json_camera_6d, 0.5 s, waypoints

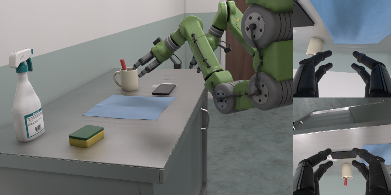R 215 -134 1484, -40 82 42, -37 27 -89, 52, tips 18 -34 146, 18 34 147, -18 34 147, -18 -34 147. L -15 -113 1358, -67 53 52, -42 30 -86, 52, tips 18 34 147, 18 -34 146, -18 -34 147, -18 34 147. Camera 400, -4 -96 -27
{"right": {"position": [0.215, -0.134, 1.484], "rotation": [0.839, 0.510, -0.189, -0.366, 0.274, -0.889], "gripper": 0.052, "thumb": [0.018, -0.034, 0.146], "index": [0.018, 0.034, 0.147], "middle": [-0.018, 0.034, 0.147], "ring": [-0.018, -0.034, 0.147]}, "left": {"position": [-0.015, -0.113, 1.358], "rotation": [0.605, 0.796, -0.022, -0.423, 0.298, -0.856], "gripper": 0.052, "thumb": [0.018, 0.034, 0.147], "index": [0.018, -0.034, 0.146], "middle": [-0.018, -0.034, 0.147], "ring": [-0.018, 0.034, 0.147]}}

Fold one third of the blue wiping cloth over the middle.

{"right": {"position": [0.115, -0.069, 1.413], "rotation": [0.809, 0.575, -0.119, -0.330, 0.277, -0.903], "gripper": 0.052, "thumb": [0.018, -0.034, 0.147], "index": [0.018, 0.034, 0.147], "middle": [-0.018, 0.034, 0.147], "ring": [-0.018, -0.034, 0.147]}, "left": {"position": [0.014, -0.021, 1.245], "rotation": [0.765, 0.639, -0.084, -0.332, 0.279, -0.901], "gripper": 0.052, "thumb": [0.018, 0.034, 0.146], "index": [0.018, -0.034, 0.146], "middle": [-0.018, -0.033, 0.147], "ring": [-0.018, 0.033, 0.147]}}
